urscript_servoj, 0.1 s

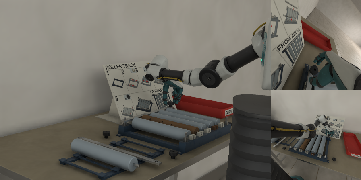R joints 44 30 41 -15 -100 105, 436 -609 90, 0 0 -100, -64 -77 0, 50, tips 15 15 125, 24 79 126, 6 79 125, -10 40 66, -21 39 60. Torso joints 430. Base. Camera 189 1366 532, 21 -96 -19, -97 -22 5
servoj([0.7699, 0.5190, 0.7116, -0.2543, -1.7373, 1.8338])
rq_move(123)
set_thumb([0.015, 0.015, 0.125])
set_index([0.024, 0.079, 0.126])
set_middle([0.006, 0.079, 0.125])
set_ring([-0.010, 0.040, 0.066])
set_little([-0.021, 0.039, 0.060])
set_torso([0.430])
set_base([0.000, 0.000, 0.0000])

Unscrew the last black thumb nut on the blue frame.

servoj([0.7689, 0.5201, 0.7132, -0.2534, -1.7373, 1.8336])
rq_move(129)
set_thumb([0.015, 0.017, 0.125])
set_index([0.024, 0.077, 0.126])
set_middle([0.006, 0.077, 0.125])
set_base([0.000, 0.000, -0.0001])
